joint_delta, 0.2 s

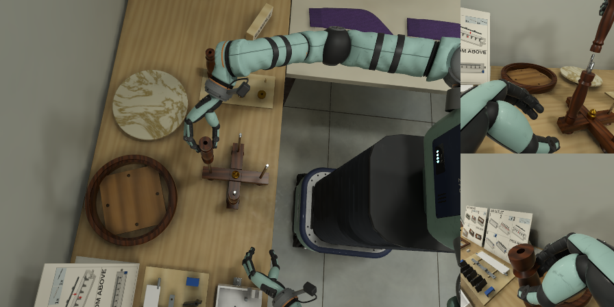R joints 73 29 -27 65 106 -72 51, 638 -11 1104, -25 77 -59, 95 31 0, 23, tips 13 21 105, 18 57 105, 3 56 105. L joints 11 46 -4 113 90 -58 53, 472 215 932, 3 -82 -58, -100 -3 0, 37, tips 13 -14 105, 17 -64 105, 4 -64 105. Torso joints 254. Base. Camera 572 194 1841, 1 -25 -97, -99 -10 2

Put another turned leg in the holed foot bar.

R498496499491499501492485t501510498i500492498m500497499 L500500500500500500500501t500500500i500501500m500500500 B500500500
